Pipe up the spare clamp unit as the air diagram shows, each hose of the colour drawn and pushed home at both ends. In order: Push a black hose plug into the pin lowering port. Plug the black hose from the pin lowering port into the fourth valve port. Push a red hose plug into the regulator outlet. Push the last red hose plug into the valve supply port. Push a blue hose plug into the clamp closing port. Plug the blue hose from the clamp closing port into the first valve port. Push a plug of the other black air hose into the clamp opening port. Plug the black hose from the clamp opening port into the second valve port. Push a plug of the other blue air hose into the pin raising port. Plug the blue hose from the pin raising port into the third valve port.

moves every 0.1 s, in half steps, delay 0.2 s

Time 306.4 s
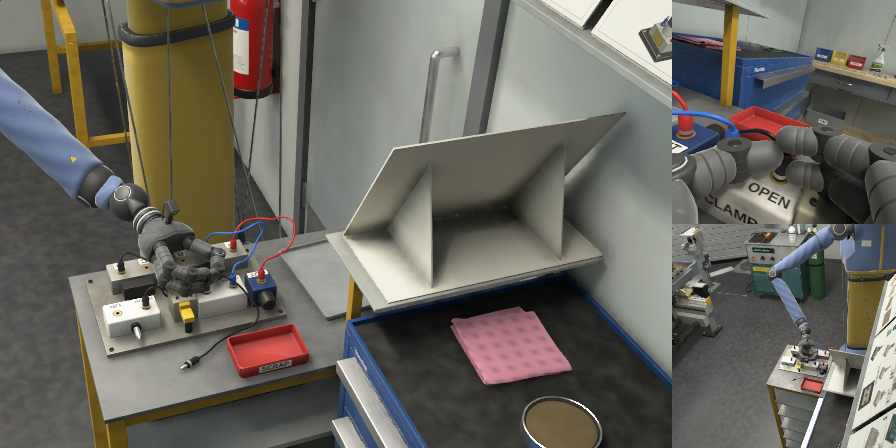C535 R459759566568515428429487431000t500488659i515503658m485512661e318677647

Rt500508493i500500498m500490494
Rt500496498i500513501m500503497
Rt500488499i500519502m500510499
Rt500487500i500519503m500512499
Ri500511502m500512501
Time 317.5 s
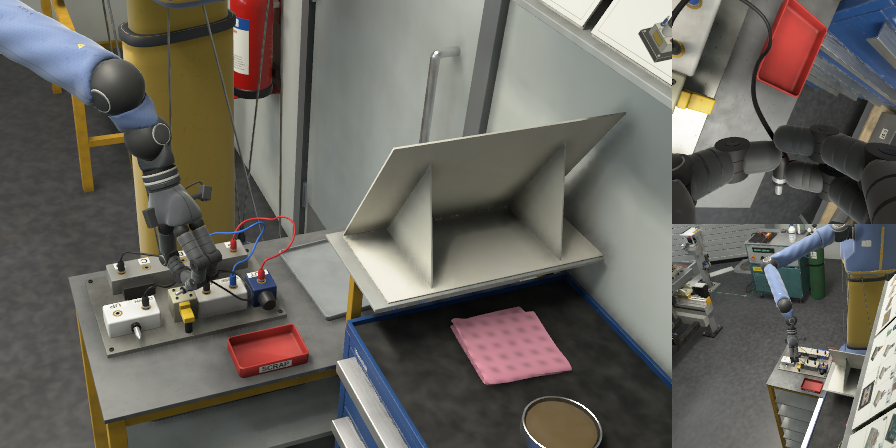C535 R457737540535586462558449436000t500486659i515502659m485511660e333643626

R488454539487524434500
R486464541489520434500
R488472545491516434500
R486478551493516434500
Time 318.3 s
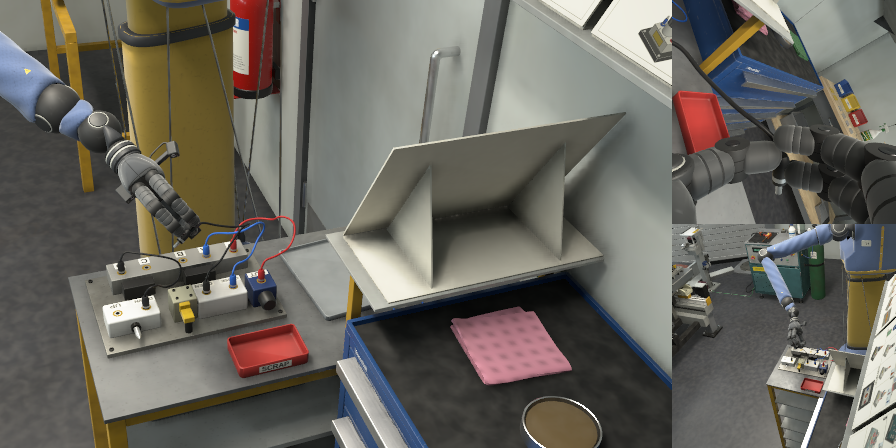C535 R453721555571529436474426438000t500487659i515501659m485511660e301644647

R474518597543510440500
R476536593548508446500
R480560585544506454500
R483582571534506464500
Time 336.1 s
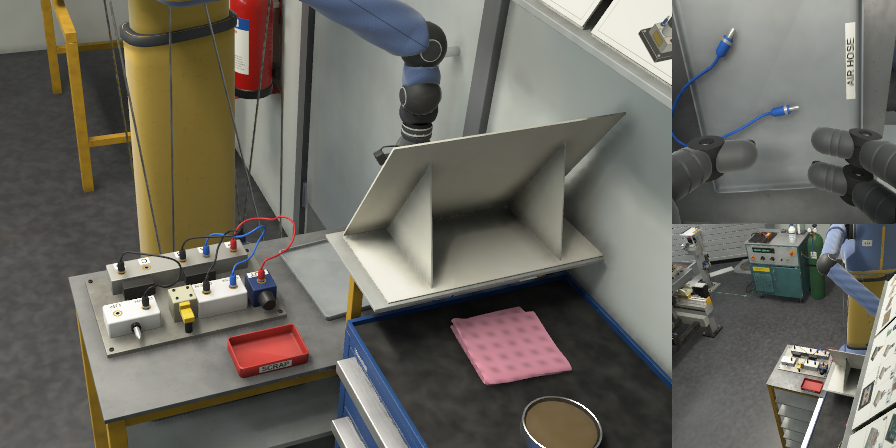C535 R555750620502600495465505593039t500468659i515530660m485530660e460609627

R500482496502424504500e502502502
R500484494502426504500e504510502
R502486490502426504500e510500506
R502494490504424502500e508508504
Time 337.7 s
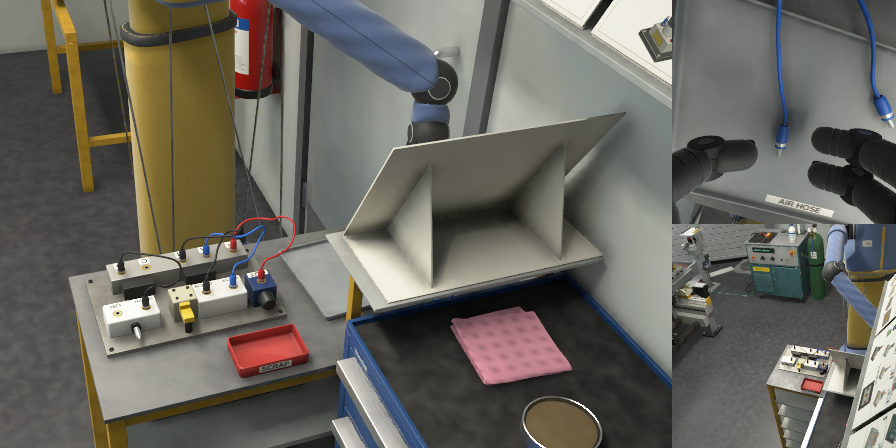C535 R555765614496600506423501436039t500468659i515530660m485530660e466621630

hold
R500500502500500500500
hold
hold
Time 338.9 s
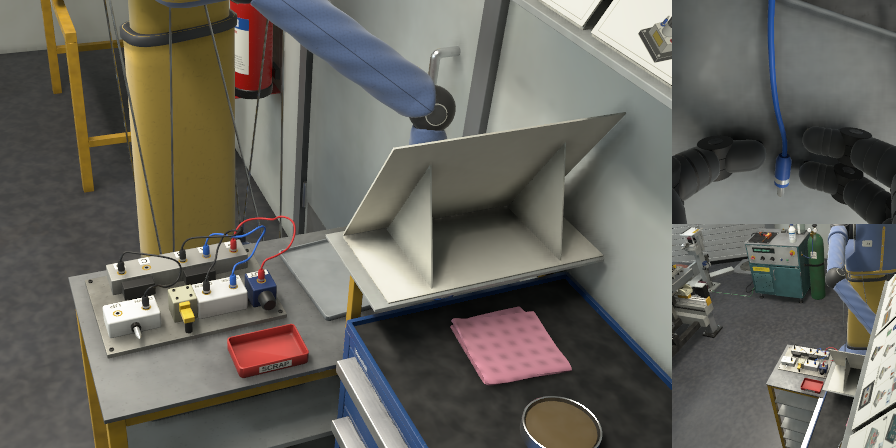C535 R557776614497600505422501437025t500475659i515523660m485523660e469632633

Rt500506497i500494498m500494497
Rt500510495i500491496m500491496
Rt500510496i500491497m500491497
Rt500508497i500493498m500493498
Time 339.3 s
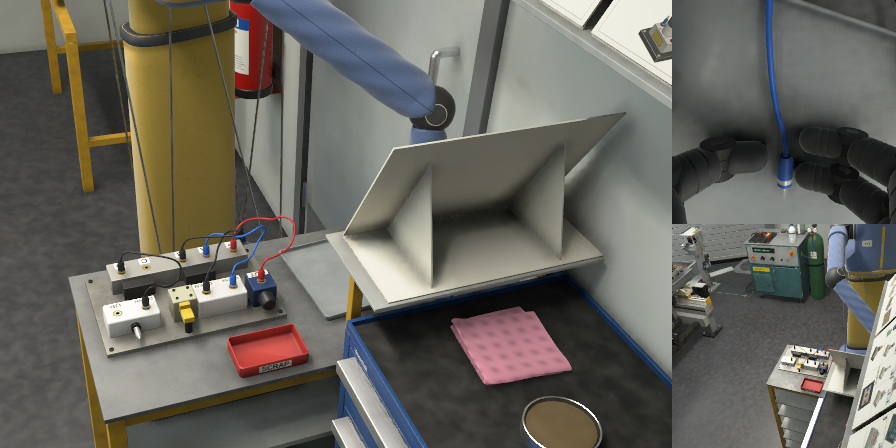C535 R557777614497600505422501437018t500478657i515519659m485518658e469632633

Rt500505499i500494499m500495499
Rt500506499i500495500m500493498
Rm500491497
Rt500507498i500496500m500490497
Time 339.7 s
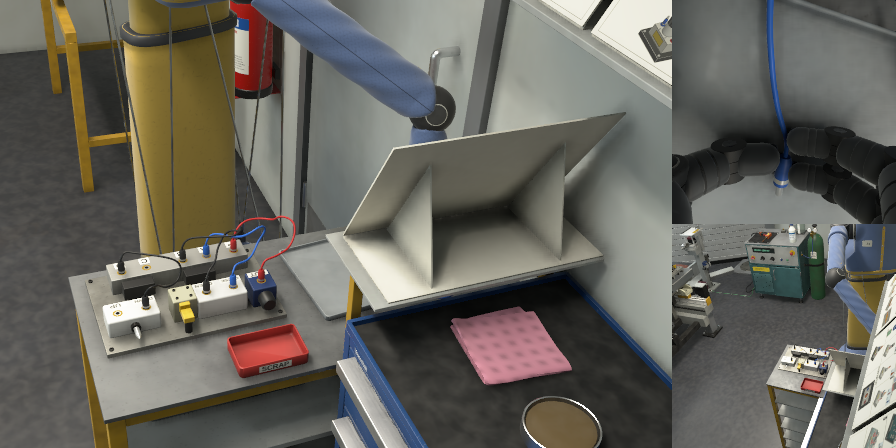C535 R557776614497600505422501437004t500485655i515511656m485514658e469632633

Rt500508497i500496499
Rt500509496i500495499m500489496
hold
Rt500509496i500496499m500488495
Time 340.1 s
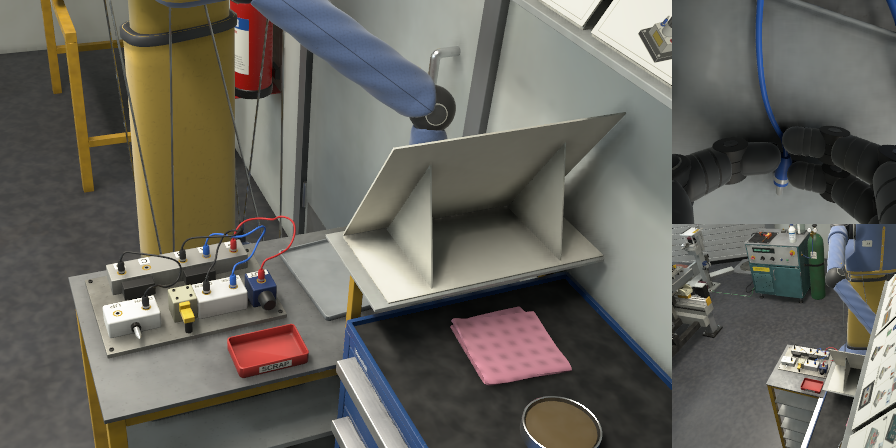C535 R557776614497600505422501437002t500486656i515508657m485514660e469632633

Rt500510496
R498498502t500510495i500496498
R498490502
R500478502t500511493i500495498m500487494
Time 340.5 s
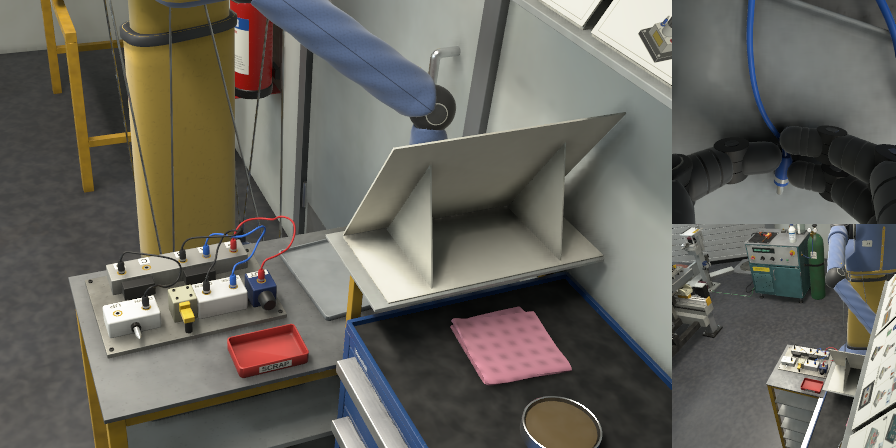C535 R557776614497600506422501437001t500487658i515506657m485514660e469632633

R500468506
R497470512
R496480510
hold
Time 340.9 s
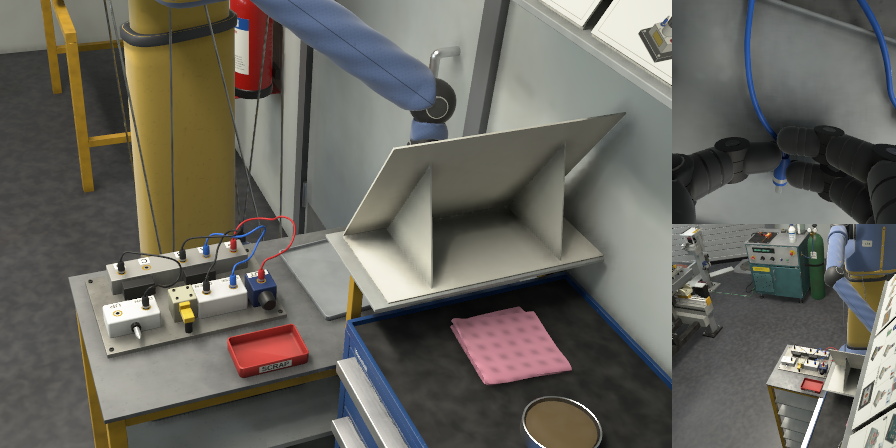C535 R556772615497600505422501437000t500486658i515504657m485512660e468629632

hold
hold
hold
R496486500t500514491i500495497m500485493
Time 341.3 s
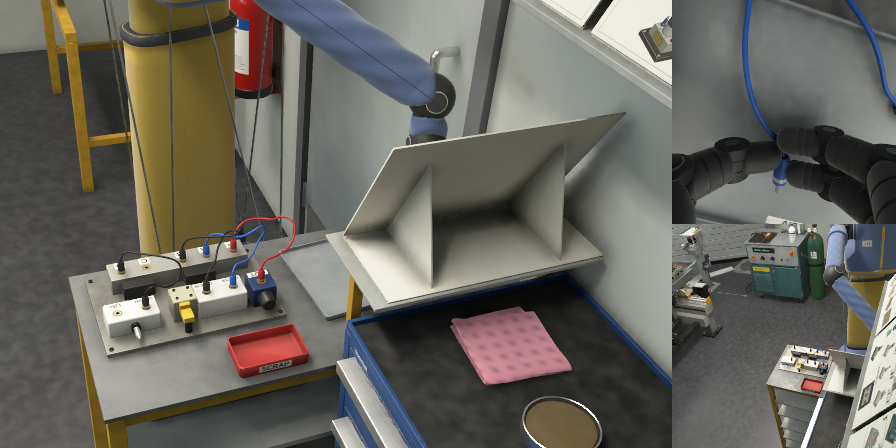C535 R556771615497600505422501437000t500486659i515504657m485512660e467627631

R490474496500502500500t500516489i500493496m500483492
R484458491498506500500t500517489
R478448489496510498500i500493496m500482491
R475438487496518494500i500493496
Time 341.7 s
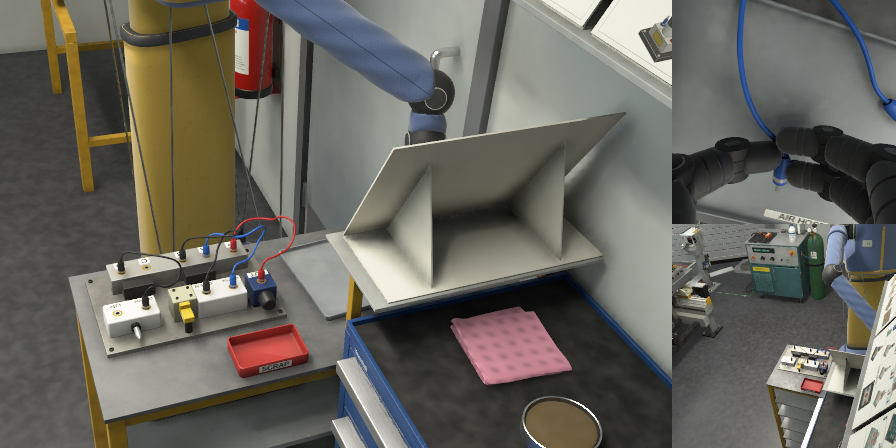C535 R555767614497600505422501438000t500487659i515503657m485512661e466626630

R471430483496524492500
R467424481494532490500t500518488i500492496
R467418479493540488500
R463412480493548486500
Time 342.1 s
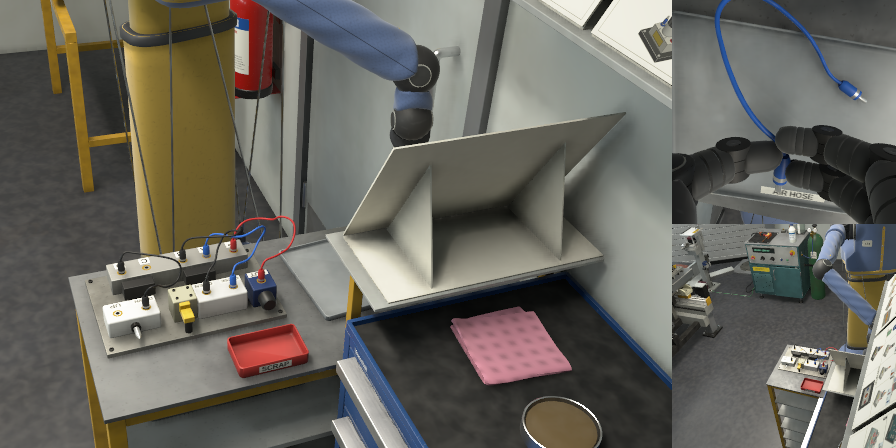C535 R549754611502600502414502450000t500487659i515503657m485512661e454617624

R463406478493556482500t500518487m500481490
R463410480495564478500
R465418481497568476500
R467428483499572474500i500491494e405496480
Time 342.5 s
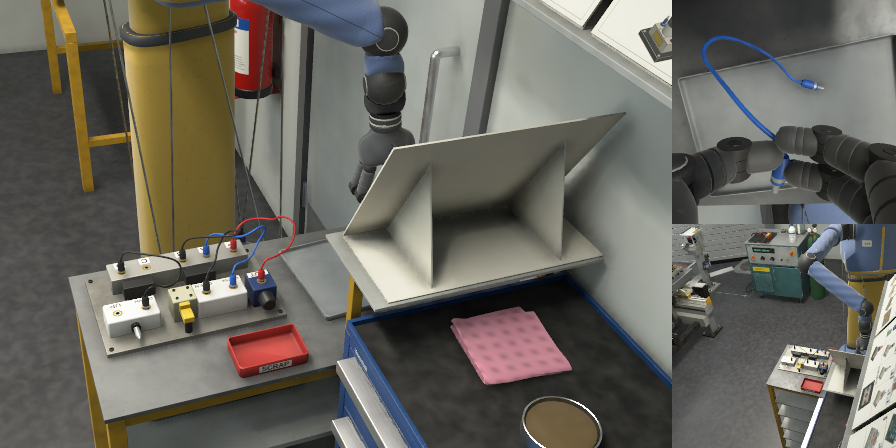C535 R542736605513599493402512485000t500488660i515503658m485511661e433609616

R471432485503574472500e407500484
R473436487507572470500e411508488
R473442487509572470500e418510492
R475442487511572468500
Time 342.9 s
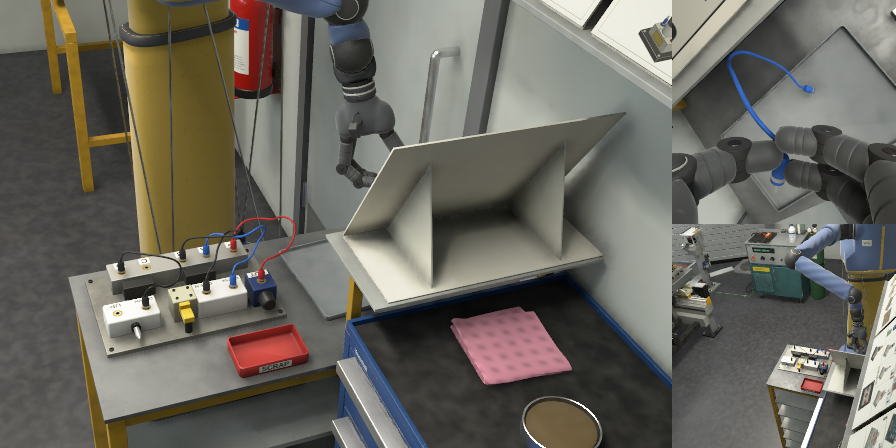C535 R535721601527595482412531536000t500488660i515503657m485511661e412607611

R477438487514570463500
R473440487516568461500
R471442487518566461500
R471444487522564459500e414522504
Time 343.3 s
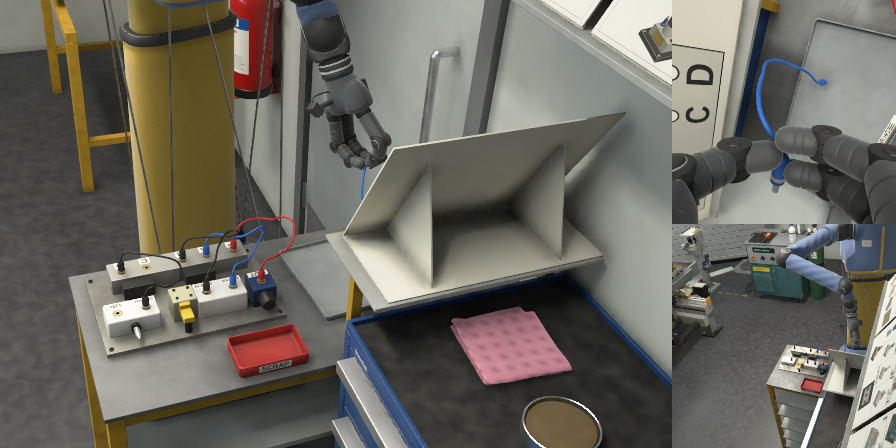C535 R530709597539588473452544576000t500488660i515503657m485511661e393609610

R473446485524562457500e410524508
R469450481526560455500e408530512
R467454477528558453500e405530514
R463466478532556453500
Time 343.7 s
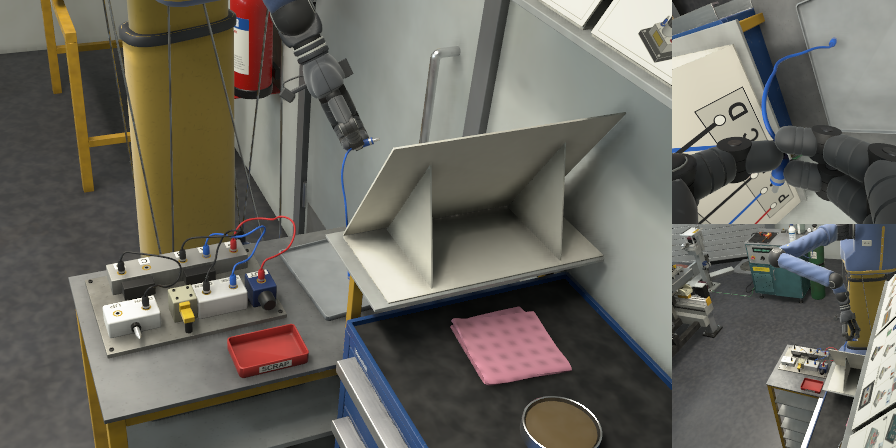C535 R524697593550579466506536593000t500488660i515503657m485511661e376613611

R463462474534554450500
R459474472536552448500
R457480470538548448500
R452484466540548448500e407534536
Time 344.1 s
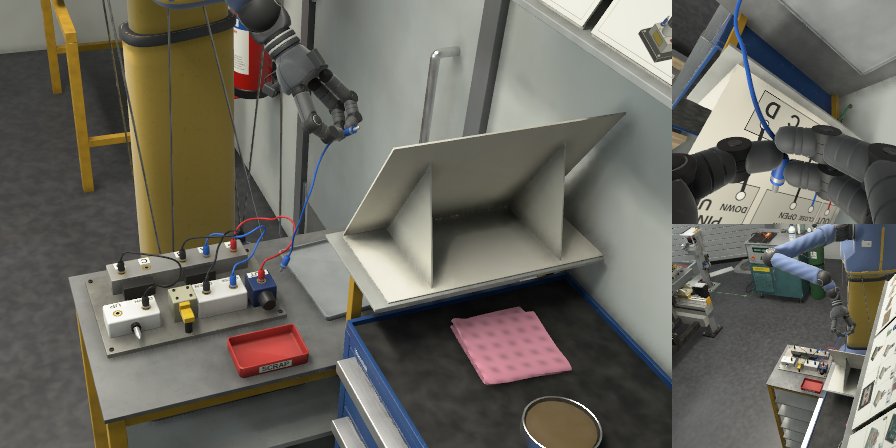C535 R516689588561568460551504586000t500488660i515503657m485511661e357619614

R452488466542546450500e415530536
R452494464544542450500e420530538
R452500462546542450500e428530537
R450498460548542452500e433522535
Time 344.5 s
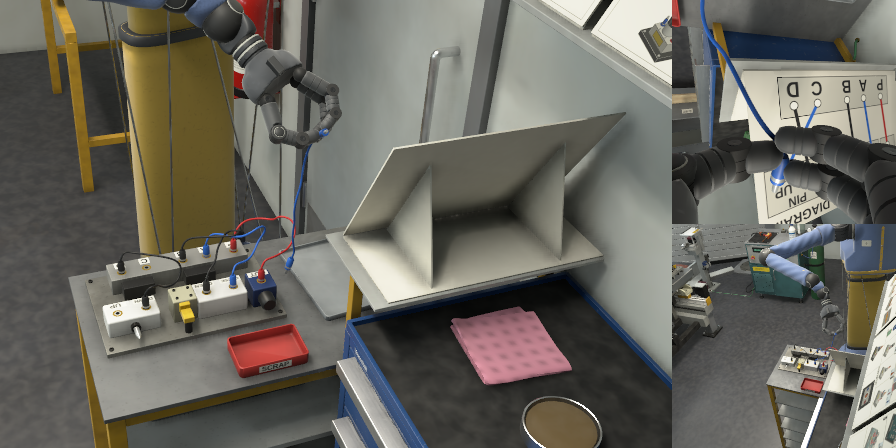C535 R506686580569557456571459558000t500488660i515503657m485511661e339626621

R450498460550540452500e441514533
R452500460552538454500
R454498460554538456500
R454498460556538458500
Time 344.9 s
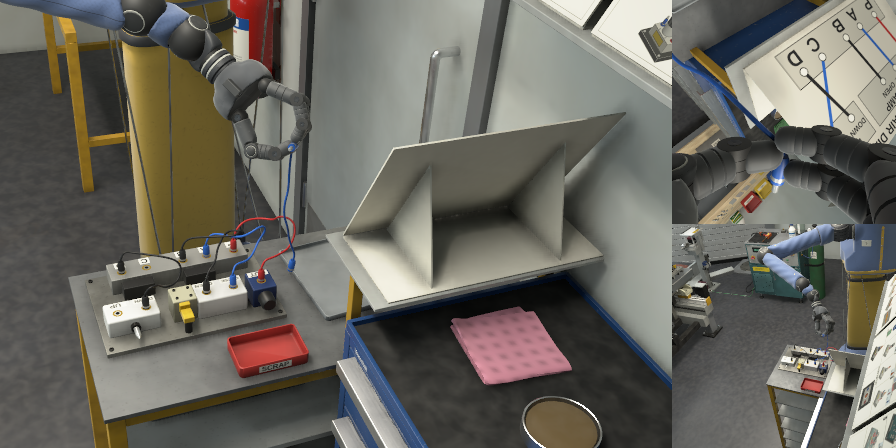C535 R496686570574548453560422515000t500487660i515502657m485511661e325630628

R454498460556538460500
R456496458556538460500
R456498458556538460500
R456496454556540460500e477498515
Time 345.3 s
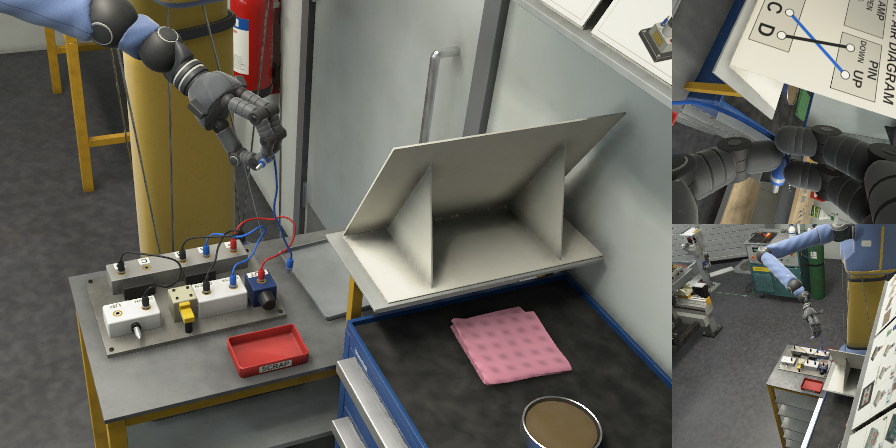C535 R486687561575545451531411465000t500487660i515502657m485511661e317631633

R454498454556540460500e481496513
R452498448554540460500e481498513
R448502446552540460500
R443508440550540462500
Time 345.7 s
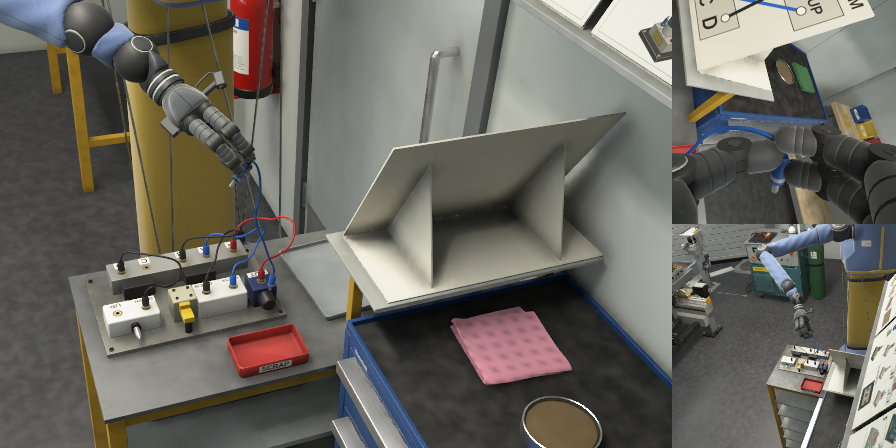C535 R476687551573544448490431428000t500487660i515502657m485511661e313631636

R441516440545536466500
R441518438537532470500
R445520442531528475500
R452520448525522481500
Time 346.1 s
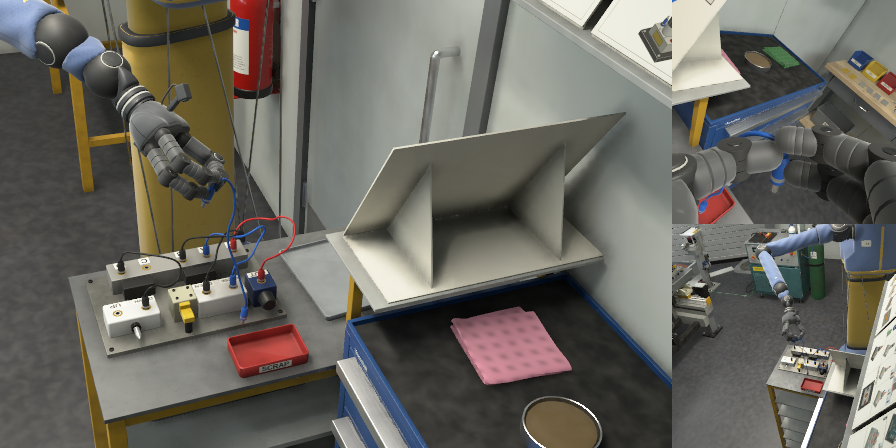C535 R464689537570543443454466418000t500487660i515502657m485511661e309632638

R456520454521518483500
R462518462515516487500e500498500
R467520467510512492500t500516489i500494497m500484492e506500496
R475516475t500512492i500496498m500487494e504506498
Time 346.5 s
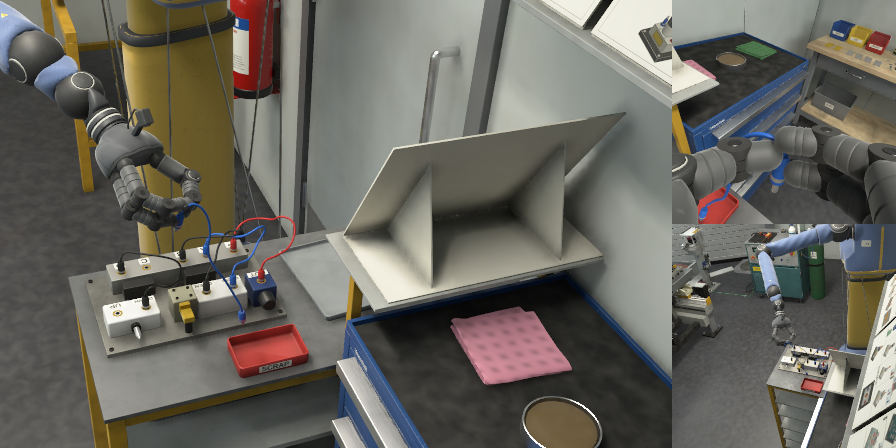C535 R453695526568544441439489422000t500487660i515502657m485511661e308633640

R483516485502502498500t500510493i500498499m500489495
R492506492
Ri500498499
hold
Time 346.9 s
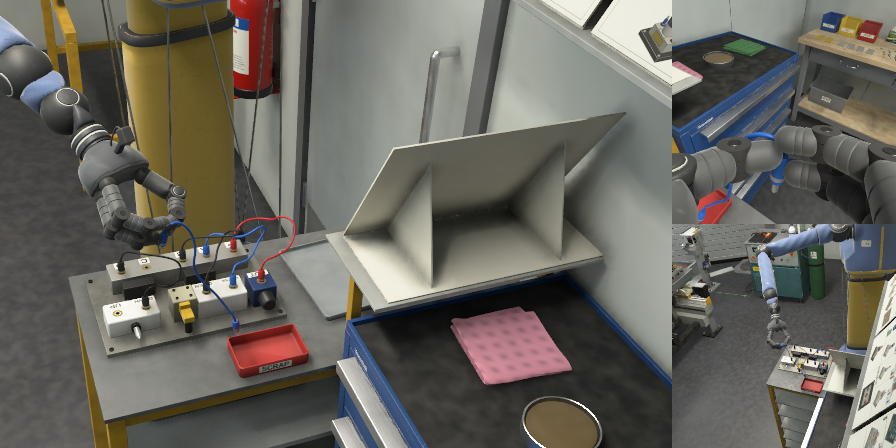C535 R448699520567544440435494424000t500487660i515503658m485511661e308633640

hold
hold
R500496504
hold
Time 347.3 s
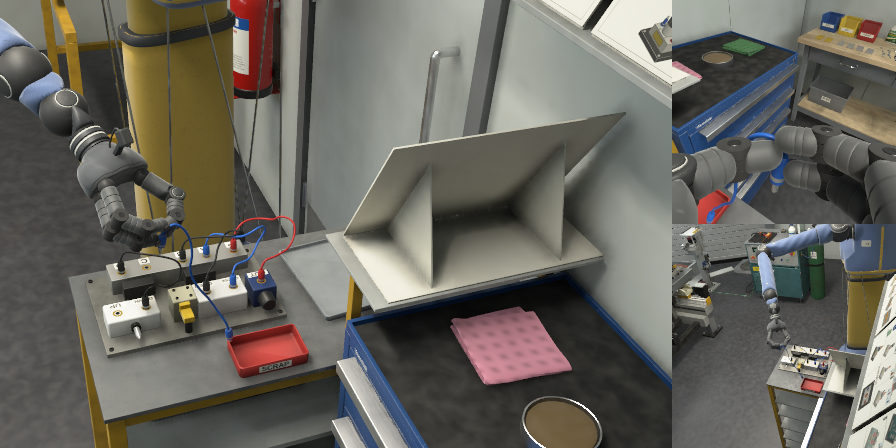C535 R448699520567544440435494424000t500487660i515503657m485511661e308633640

hold
hold
hold
hold
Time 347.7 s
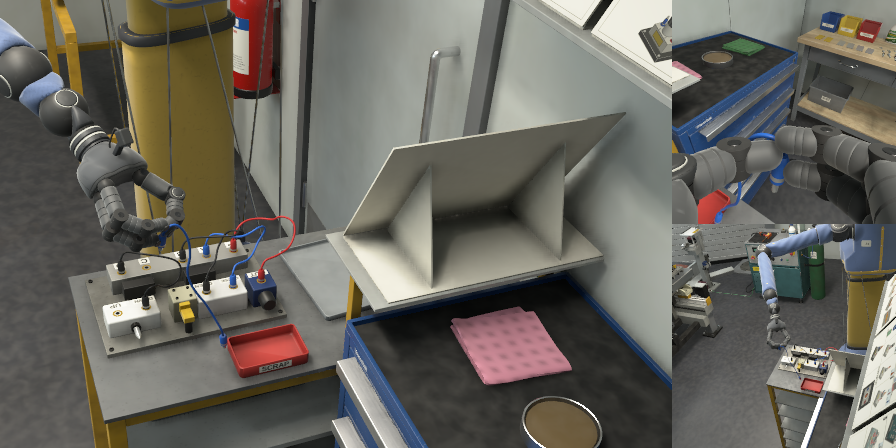C535 R448699520567544440435494424000t500487660i515503657m485511661e308633640

hold
hold
hold
hold
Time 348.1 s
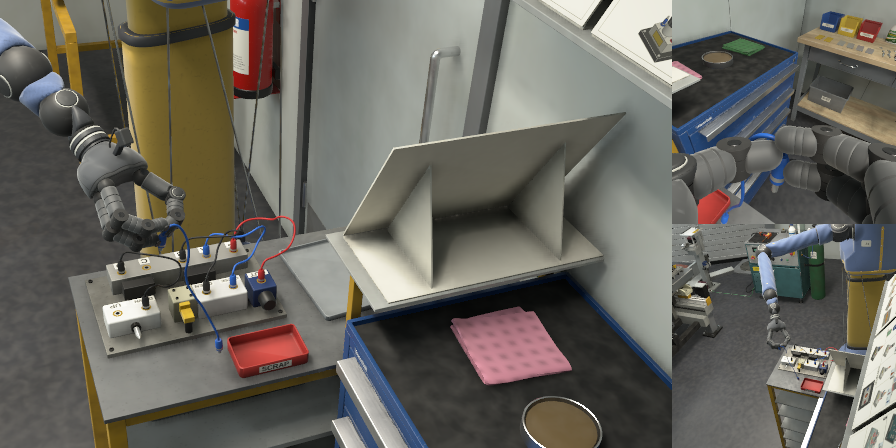C535 R448699520567544440435494424000t500487660i515502657m485511661e308633640

hold
hold
hold
hold
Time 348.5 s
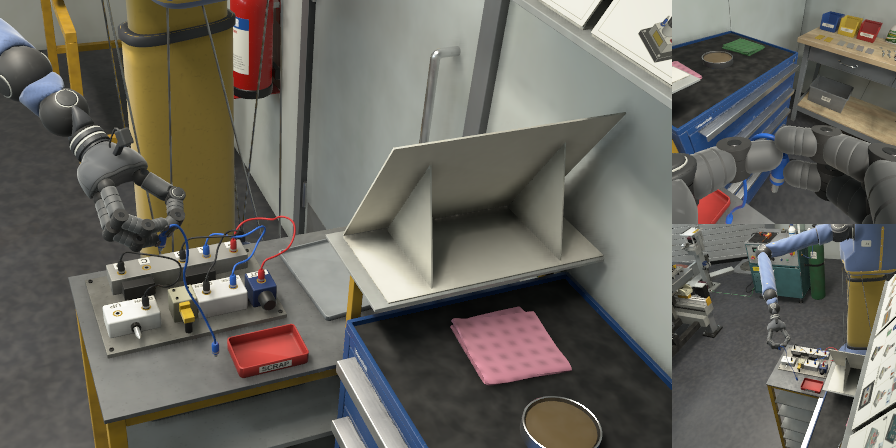C535 R448699520567544440435494424000t500487660i515502657m485511661e308633640

hold
hold
hold
hold
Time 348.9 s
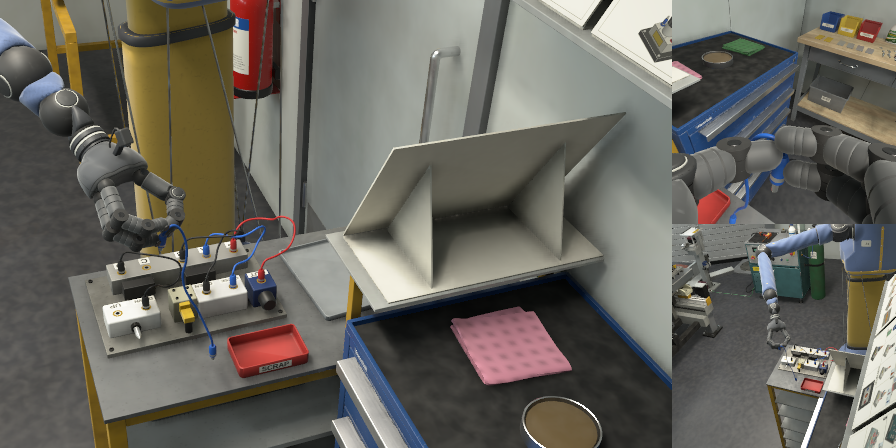C535 R448699520567544440435494424000t500487660i515502657m485511661e308633640

hold
hold
hold
hold
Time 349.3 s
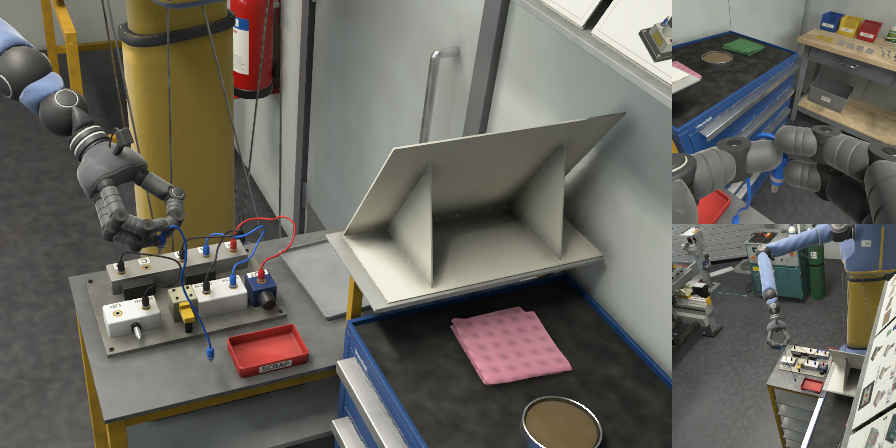C535 R448699520567544440435494424000t500487660i515503657m485511661e308633640

hold
hold
hold
hold
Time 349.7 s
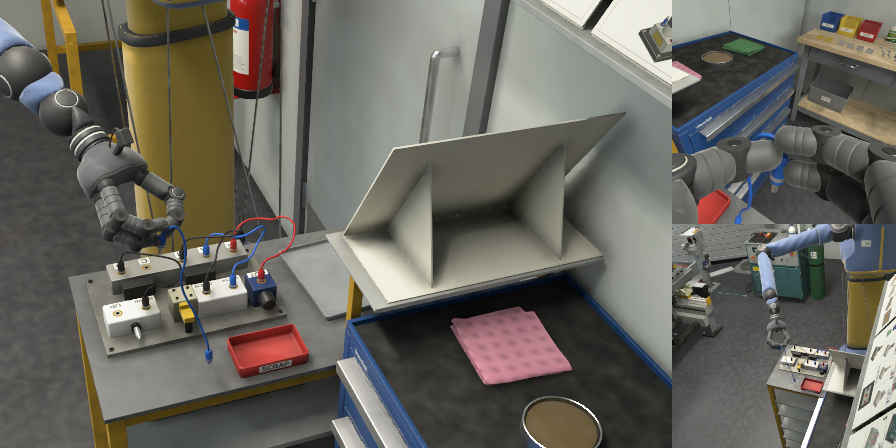C535 R448699520567544440435494424000t500487660i515502657m485511661e308633640

hold
hold
hold
hold
